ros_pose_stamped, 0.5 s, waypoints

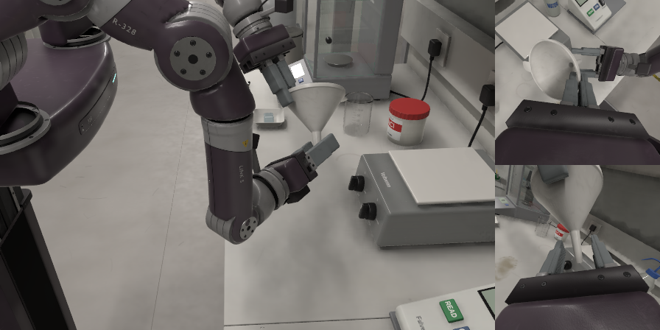R 520 -30 173, 71 69 12, 50 -62 61, 50. L 470 17 252, 43 -49 -76, -81 -58 -8, 8. Camera 379 -728 598, 1 84 -55, 100 -4 -3
right_pose: {position: {x: 0.5201, y: -0.0298, z: 0.1731}, orientation: {x: -0.502, y: -0.436, z: -0.746, w: 0.042}}
right_gripper: {position: 0.0499}
left_pose: {position: {x: 0.4697, y: 0.0168, z: 0.2524}, orientation: {x: 0.826, y: -0.443, z: 0.327, w: 0.124}}
left_gripper: {position: 0.0079}

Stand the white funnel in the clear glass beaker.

right_pose: {position: {x: 0.4785, y: -0.0720, z: 0.1679}, orientation: {x: -0.502, y: -0.436, z: -0.745, w: 0.042}}
right_gripper: {position: 0.0830}
left_pose: {position: {x: 0.4940, y: 0.0650, z: 0.2493}, orientation: {x: 0.799, y: -0.506, z: 0.314, w: 0.089}}
left_gripper: {position: 0.0000}
